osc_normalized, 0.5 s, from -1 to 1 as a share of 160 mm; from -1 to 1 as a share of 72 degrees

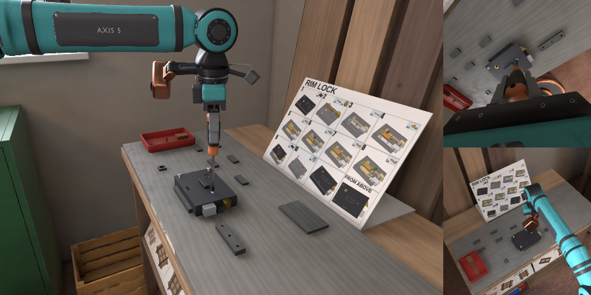R 719 -81 209, 0 0 -100, -34 -94 0, 33. Camera 464 -708 478, 37 84 -41, 92 -40 0

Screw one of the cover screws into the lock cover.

[-0.001, 0.000, -0.021, -0.002, 0.001, -0.055, 0.58]
